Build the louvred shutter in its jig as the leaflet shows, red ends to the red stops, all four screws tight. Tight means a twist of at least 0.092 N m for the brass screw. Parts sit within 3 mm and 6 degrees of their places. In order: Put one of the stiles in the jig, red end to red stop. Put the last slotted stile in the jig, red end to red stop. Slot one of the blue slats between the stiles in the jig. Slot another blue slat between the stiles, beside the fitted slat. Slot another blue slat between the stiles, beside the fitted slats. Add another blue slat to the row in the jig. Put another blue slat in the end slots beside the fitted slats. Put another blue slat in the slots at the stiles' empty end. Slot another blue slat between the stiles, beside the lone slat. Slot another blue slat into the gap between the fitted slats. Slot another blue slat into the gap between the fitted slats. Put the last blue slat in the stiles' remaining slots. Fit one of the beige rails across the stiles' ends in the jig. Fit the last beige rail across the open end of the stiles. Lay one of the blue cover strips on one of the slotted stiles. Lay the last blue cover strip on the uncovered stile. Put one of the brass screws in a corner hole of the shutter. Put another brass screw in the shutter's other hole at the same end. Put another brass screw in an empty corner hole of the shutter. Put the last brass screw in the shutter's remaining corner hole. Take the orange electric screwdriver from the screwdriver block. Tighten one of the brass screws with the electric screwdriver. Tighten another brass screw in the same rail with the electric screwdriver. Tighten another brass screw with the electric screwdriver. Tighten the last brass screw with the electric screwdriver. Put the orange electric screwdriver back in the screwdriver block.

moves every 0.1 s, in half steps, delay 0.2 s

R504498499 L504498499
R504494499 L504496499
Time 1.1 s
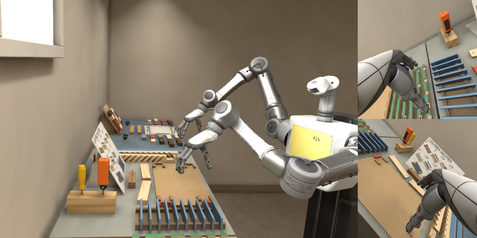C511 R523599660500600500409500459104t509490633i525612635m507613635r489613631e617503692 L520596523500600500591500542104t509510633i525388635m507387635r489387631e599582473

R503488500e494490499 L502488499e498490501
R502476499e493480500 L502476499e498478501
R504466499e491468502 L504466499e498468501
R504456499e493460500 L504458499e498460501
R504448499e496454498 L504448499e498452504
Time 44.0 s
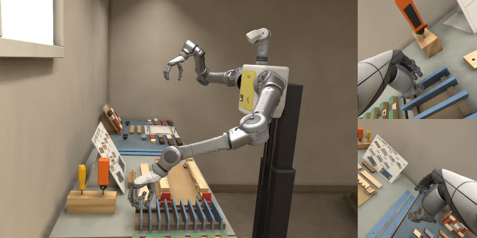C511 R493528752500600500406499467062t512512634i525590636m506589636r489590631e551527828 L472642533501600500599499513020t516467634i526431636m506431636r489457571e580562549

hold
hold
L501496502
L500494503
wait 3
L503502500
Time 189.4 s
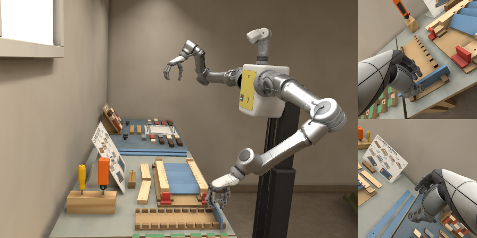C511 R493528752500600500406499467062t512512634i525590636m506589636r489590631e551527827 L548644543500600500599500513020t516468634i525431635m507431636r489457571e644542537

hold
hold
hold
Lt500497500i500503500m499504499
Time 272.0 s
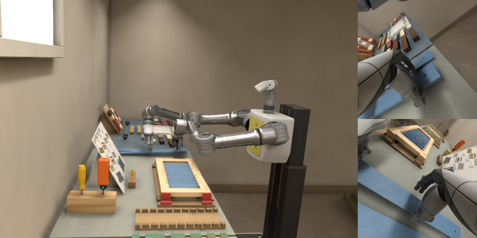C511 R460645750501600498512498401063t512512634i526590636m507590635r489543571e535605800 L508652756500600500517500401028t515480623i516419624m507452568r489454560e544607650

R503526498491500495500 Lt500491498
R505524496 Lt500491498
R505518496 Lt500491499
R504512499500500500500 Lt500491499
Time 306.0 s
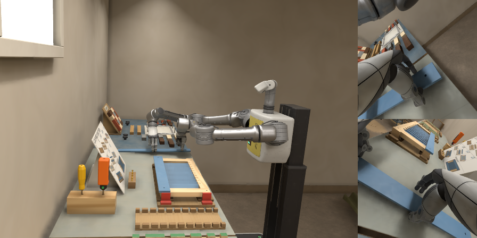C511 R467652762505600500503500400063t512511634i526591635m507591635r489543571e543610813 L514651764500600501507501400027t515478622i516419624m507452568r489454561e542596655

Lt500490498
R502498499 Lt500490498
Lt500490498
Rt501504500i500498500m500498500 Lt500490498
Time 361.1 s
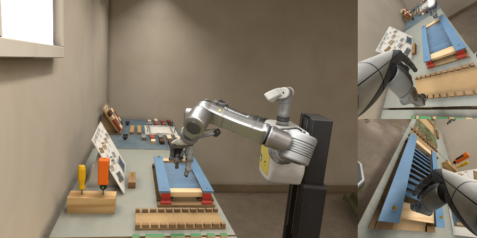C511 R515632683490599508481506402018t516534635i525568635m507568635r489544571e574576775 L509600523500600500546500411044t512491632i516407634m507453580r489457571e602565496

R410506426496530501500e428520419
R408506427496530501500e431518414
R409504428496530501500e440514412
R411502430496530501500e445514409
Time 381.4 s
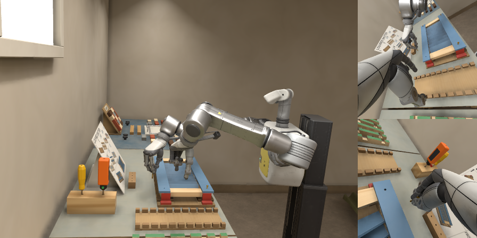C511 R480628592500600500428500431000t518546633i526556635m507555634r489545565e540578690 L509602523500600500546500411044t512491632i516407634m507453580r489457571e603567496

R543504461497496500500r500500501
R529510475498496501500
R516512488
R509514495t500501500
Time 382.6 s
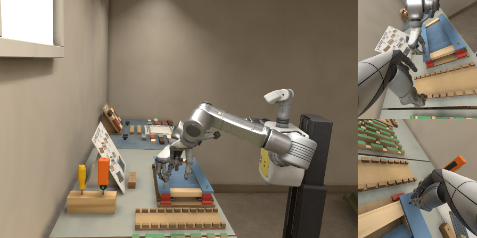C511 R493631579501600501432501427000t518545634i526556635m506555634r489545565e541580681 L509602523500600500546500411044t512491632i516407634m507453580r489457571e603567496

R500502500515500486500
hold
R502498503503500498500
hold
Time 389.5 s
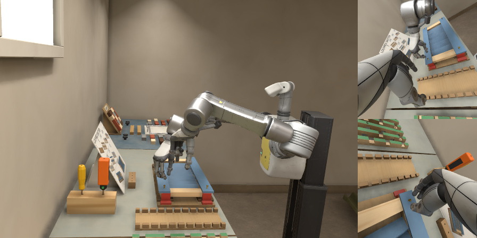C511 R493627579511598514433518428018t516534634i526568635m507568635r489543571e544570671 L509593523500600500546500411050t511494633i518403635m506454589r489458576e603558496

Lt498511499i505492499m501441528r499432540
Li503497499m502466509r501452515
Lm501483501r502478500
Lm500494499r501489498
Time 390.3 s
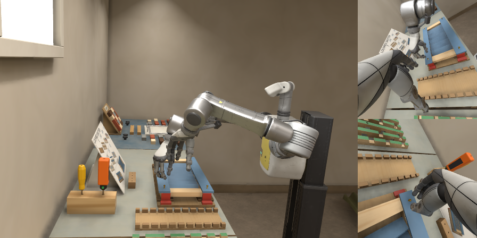C511 R493627579511598514433518428018t516534634i526568635m507568635r489543571e544570671 L509593523500600500546500411101t509507634i525390636m507391635r489392632e603558496

R512486559498508501500 L456496521498480501500t502490500i500509499m500511500r500510500
R517478581498512501500 L436498529498472501500t501491500i500509500m500505500r500504500
R520472598497516502500e488472603 L423500531500466500500t501496500i500503500m500505500r500504500
R523466609497516502500e496464609 L413500534498462501500t500497500i500504500m500503500r500503500
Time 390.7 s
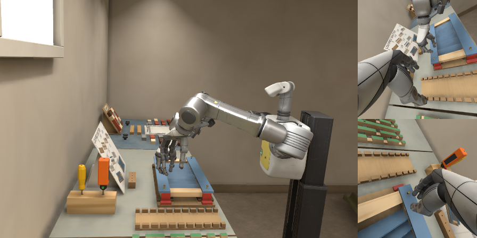C511 R495624588510599513429516431018t516534634i526568635m507568635r489543571e542568680 L501593526500600500556500417075t511494634i525402635m507405635r489405631e598559497

R527464613498516501500 L410498534500462503500t500497500i500501500m500501500
R530464611498518501500 L410496537500462503500t501486499i500508500m500504499e429508532
R530470611498518501500 L412496537500460503500t500500499i500502500m500501500
R530472611498516501500 L412494540497460502500t499504500
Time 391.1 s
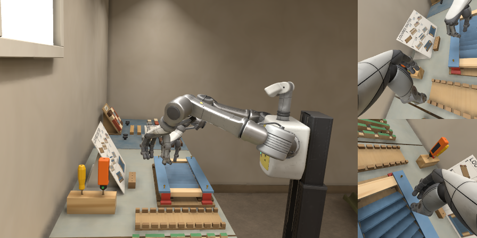C511 R500617612509599508420512441018t516534634i526568635m507568635r489543571e542560709 L481593533501600501577499437062t513486634i525408636m507408635r489408632e582562503

R528474612498514501500 L412496540497460502500
R527474613500512500500e533482598 L410496537498460504500
R526474616500512500500e541480599 L410500534498460504500
R528472615500510500500e547482597 L412498530498460504500
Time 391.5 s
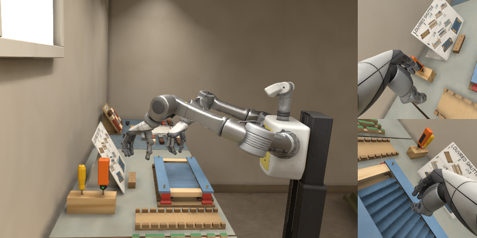C511 R505613631507600506415509448018t516534634i526568635m507568635r489543571e545557726 L465593540502600500590499457065t512490634i525408636m507409635r489408632e571563509

R529472616500508500500e553490598 L412498530498462501500
R529472616502506499500e560488595 L413498532498462501500
R528472618502506499500e568486591 L418498535497462502500
R530474614502506499500 L432502533498466504500
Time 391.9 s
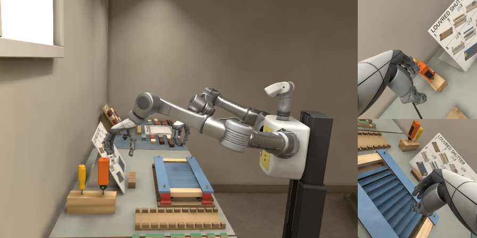C511 R511607657506600504411508454018t516534634i526568635m507568635r489543571e559553752 L444593547502600501599498486066t512490634i525408636m507409635r489408632e552563526

R530474611500506500500 L442508527498472504500
R530472611500506500500 L459514519497480502500
R527470613500506500500 L475516514497488502500
R528470612 L489512506
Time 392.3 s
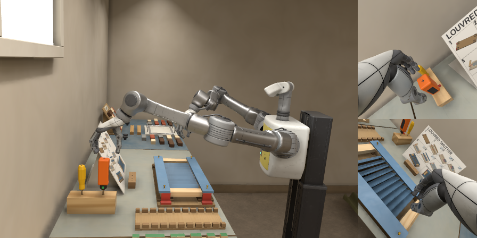C511 R516602679506600503409507458018t516534634i526568635m507568635r489543571e575552770 L431595552501600500600499506066t512490634i525408636m507409635r489408632e542564542

R531470612500506500500e598492558 L497508500500498503500
R536470612500508500500
R537468610500510500500 L504500499
R536470609501512502500
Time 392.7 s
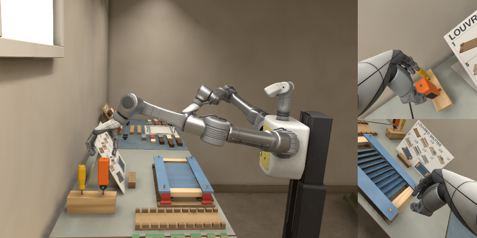C511 R522596702505600502408506462018t516534634i526568635m507568635r489543571e596550783 L429597553500600500600500509066t512490634i525408636m507409635r489408632e541565544

R535474607500514503500
R535476607500516503500
R536474609500518503500
R536474609500518503500
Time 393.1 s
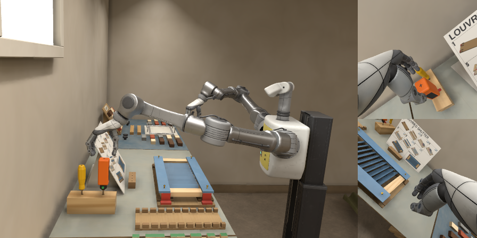C511 R529591724503600501404503471018t516534634i526568635m507568635r489543571e618551791 L429597553500600500600500509066t512490634i525408636m507409635r489408632e541565544

R535476602500518503500
R529480586500516503500
R521484570500514503500
R515492546501510502500
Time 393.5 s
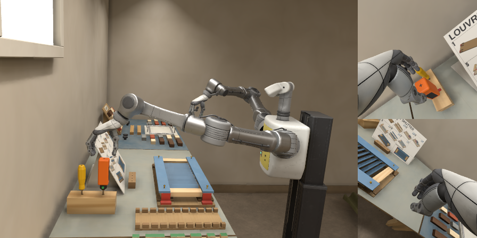C511 R535587743501600500402501482018t516534634i526568635m507568635r489543571e633552792 L429597553500600500600500509066t512490634i525408636m507409635r489408632e541566544

R510496530501506502500
R505498514
hold
hold
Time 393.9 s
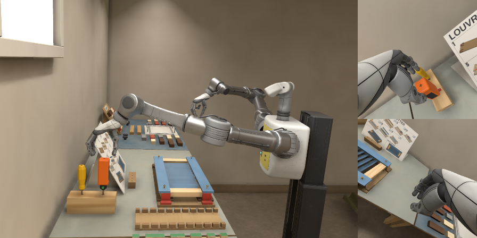C511 R538585752499600499401499488018t516534634i526568635m507568635r489543571e643553792 L429597553500600500600500509066t512490634i525408636m507409635r489408632e541566544

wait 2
R503498498 L505500496
R502498496
L505500496
hold
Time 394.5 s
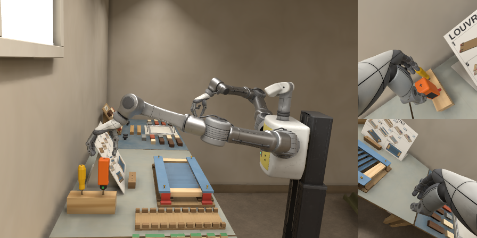C511 R538586752500600500401500488018t516534634i526568635m507568635r489543571e642553792 L429597553500600500600500509066t512490634i525408636m507409635r489408632e541566544

hold
hold
L503504498500498500500
L503510498500496500500
L505524496500496500500
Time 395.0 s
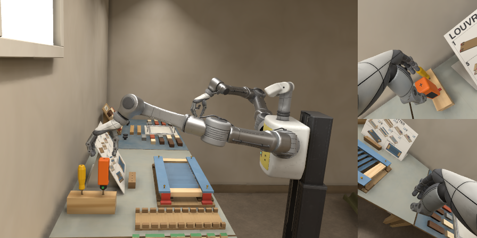C511 R537586752500600500401499488018t516534634i526568635m507568635r489543571e642553792 L429597553500600500600500509066t512490634i525408636m507409635r489408632e541566543

L506534498500496500500
L508542497
L507544500e500518490
L504544499e502516493
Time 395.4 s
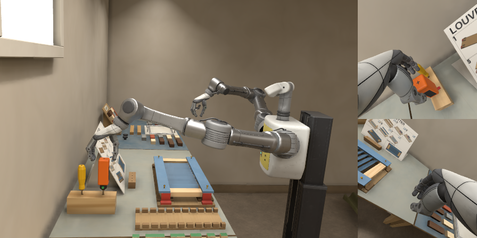C511 R537586752500600500401500488018t516534634i526568635m507568635r489543571e642553792 L430604552500600500599500512066t512490634i525408636m507409635r489408632e542569541

L504542499
L504534499
L504522499
hold
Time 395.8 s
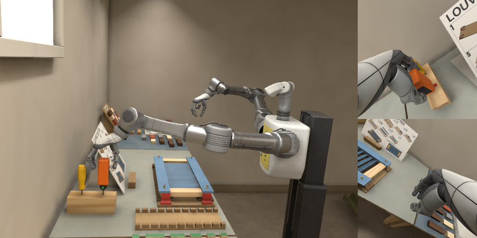C511 R537586752500600500401500488018t516534634i526568635m507568635r489543571e642553792 L430613552500600500599500512066t512490634i525408636m507409635r489408632e542572538

L504502499
hold
hold
Lt500498500i500501500m500502500r500502500
Lt501495500i500504500m500505500r500505500
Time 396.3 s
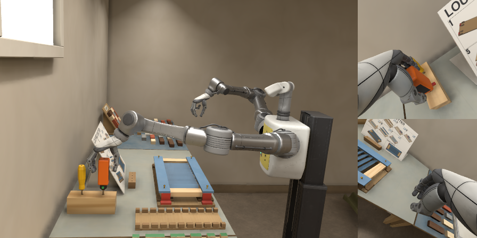C511 R537586752500600500401499488018t516534634i526568635m507568635r489543571e642553792 L431614552500600500599500512066t512490634i525408636m507409635r489408632e543573537

Lm500505500
Lt501496500i500504500m500505500r500505500
Lt501496500i500505500m500505500r500505500
Lt501496500i500505500m500505500r500505500
Lt501496500i500505500m500505500r500505500
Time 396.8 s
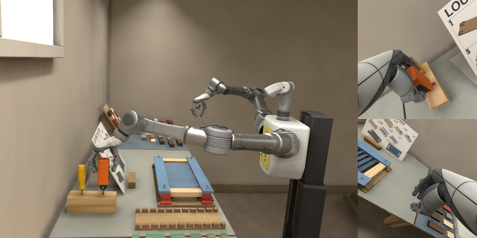C511 R537586752500600500401499488018t516534634i526568635m507568635r489543571e642553792 L430614552500600500599500512056t513485634i525412636m506414635r489413632e543573537

Lt501496500i500505500m500505500r500505500
Lt501496500i500506500m500505500r500505500
Lt501496500i500506500m500500499r500506500
Lt501496500i500506500m500498500r500506500
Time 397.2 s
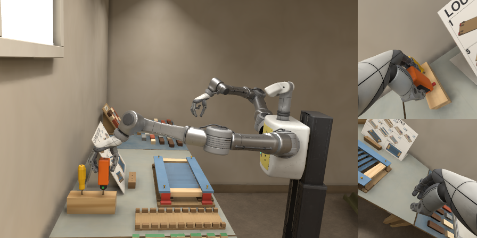C511 R537586752500600500401500488018t516534634i526568635m507568635r489543571e642553792 L430614552500600500599500512045t514480634i525419636m506420636r489420632e543573537

Lt500494499i500504499m500503499r500505500
Lt502478495i499513497m500509499r500504499
Lt503470491i498517495m500510497r500505498
Lt502471492m500508498r500506498
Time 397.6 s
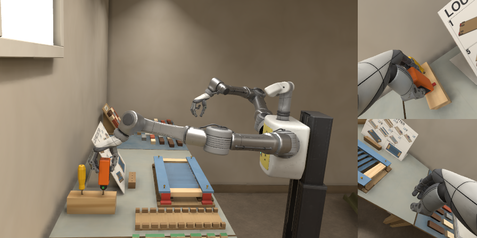C511 R537586752500600500401500488018t516534634i526568635m507568635r489543571e642553792 L430614552500600500599500512039t514477634i525423636m506422635r489425632e543573538

L504494499t503470491i499518495m500510497r500505499
L504490499t503470491
L503482498t503467489i498520494m499511497
L502470499t504463487i497522493m499512496r500506498
L504454502t504460485i497524492m499513496
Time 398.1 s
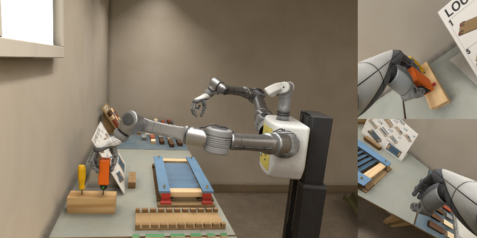C511 R537586752500600500401500488018t516534634i526568635m507568635r489543571e642553792 L430614552501600500599499512036t514476634i525424635m507423635r489426632e543573538

L505444504t504459484i498525492
L507432502t504459484
L511428504500502500500t504459484
L523434510500506500500t504459484
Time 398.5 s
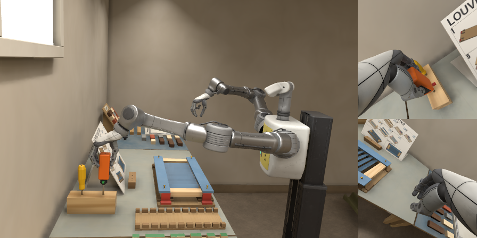C511 R537585752500600500401499488018t516534634i526568635m507568635r489543571e642553792 L431605552500600500599500512036t514476634i525424635m506423635r488426631e542568540

L539444515500512500500t504459484
L558454523500518500500t504459484e531476458
L572466528500522500500t504459484e540480447
L586478532502526499500t504459484e549488439
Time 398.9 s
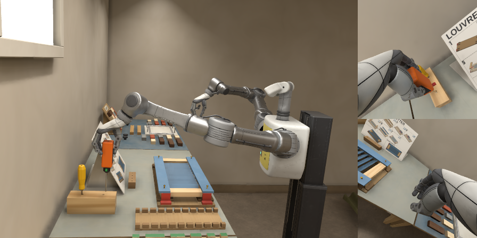C511 R537586752500600500401500488018t516534634i526568635m507568635r489543571e642553792 L436593555500600500600500506036t514476634i525424635m506423635r488426631e546563535

L597486537502530499500t504459484e552496437
L602490537500530497500t504459484e556492442
L602488537500532497500t504459484
L601488539502532496500t503459484
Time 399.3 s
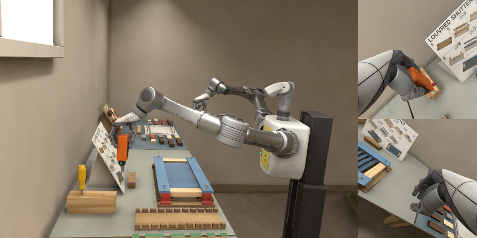C511 R537586752500600500401500488018t516534634i526568635m507568635r489543571e642553792 L450590561499600499600501490036t514476634i525424635m506423635r488426631e555561524

L600490541502532496500t503459484
L599490543502530496500t503459484
L597490544503530498500t503459484
L589494540503528498500t503459484
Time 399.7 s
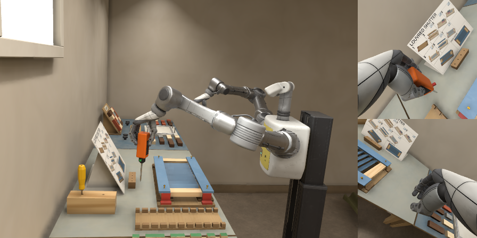C511 R537585752500600500401500488018t516534634i526568635m507568635r489543571e642553792 L473588570500600499594500467036t514476634i525424635m506423635r488426631e569559512

L578500533500524497500t503459484r501505499
L560504522500518497500t503459484
R502498499 L542506515500512497500t503459484
L523506507502508499500t503459484
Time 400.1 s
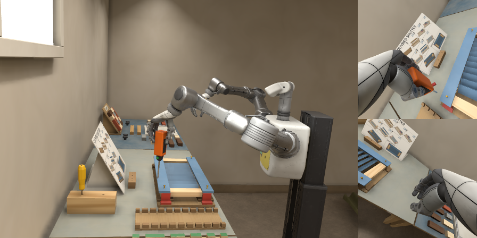C511 R538585752500600500401500488018t516534634i526568635m507568635r489543571e642553792 L489587577500600499587500450036t514476634i525424635m506423635r489426631e576558507

L511504501t503459484m500514495
Lt503459484
Lt503459484
Lt503459484
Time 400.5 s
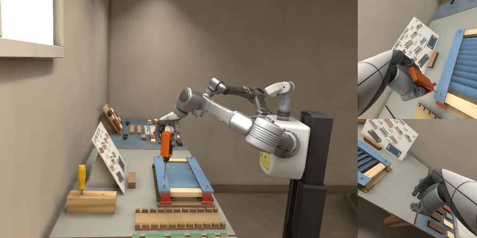C511 R537585751500600500401500488018t516534634i526568635m507568635r489543571e642553792 L493589578500600500584499446036t514476634i525424635m507423635r489426631e578558506

Lt503459484
L503498500t503459484
L500504500499500498500t503459484e494496505
L497512500499500496500t503459484
L496518501499500496500t503459484
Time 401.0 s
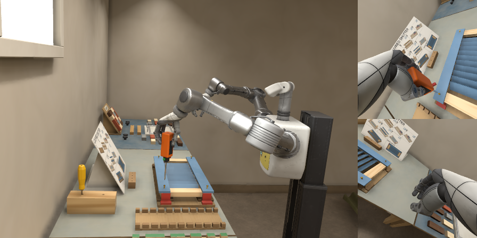C511 R537585751500600500401499488018t516534634i526568635m507568635r489543571e642553792 L493590578501600500584499446036t514476634i525424635m507423635r489426631e577558506

L496522501498500497500t503459484
L498520501t503459484
L503514500t503459484
L504510499t503459484
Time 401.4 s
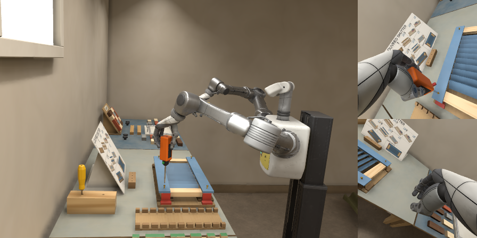C511 R537585751500600500401500488018t516534634i526568635m507568635r489543571e642553792 L492594579504600498584496446036t514476634i525424635m507423635r489426631e576559507

L502506499500500500500t503459484
Lt503459484
Lt503459484
Lt503459484
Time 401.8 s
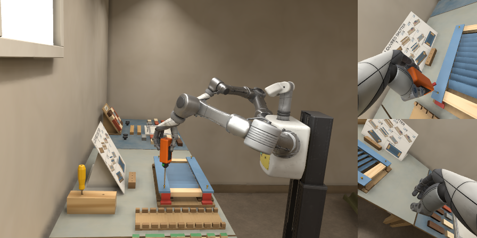C511 R538585752499600500401499488018t516534634i526568635m507568635r489543571e642553792 L492596579504600499584496446036t514476634i525424635m507424635r489426631e576560507

Lt503459484
Lt503459484
L503508498t503459484
L503510498500502500500t503459484
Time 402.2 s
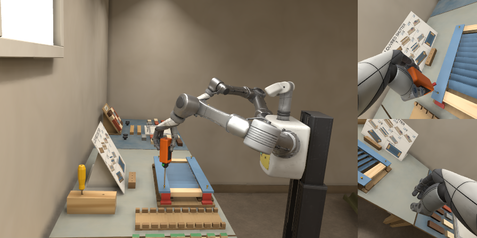C511 R537585752500600500401499488018t516534634i526568635m507568635r489543571e642553792 L492596579504600499584496446036t514476634i525424635m507424635r489426631e576560507

L503512498t503459484
L502514499t503459484
L502516499t503459484
L502516499500502497500t502459484
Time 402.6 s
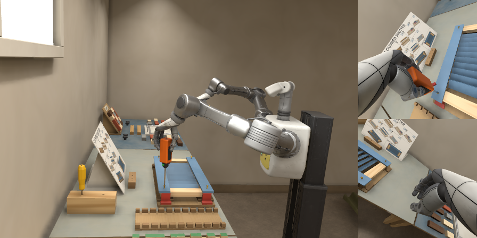C511 R538585752499600500401499488018t516534634i526568635m507568635r489543571e642553792 L492596579503600499584496446036t514476634i525424635m507424635r489426631e576560507

Lt502459484
L502516496t502459484
L502516496500502500500t502459484
Lt502459484
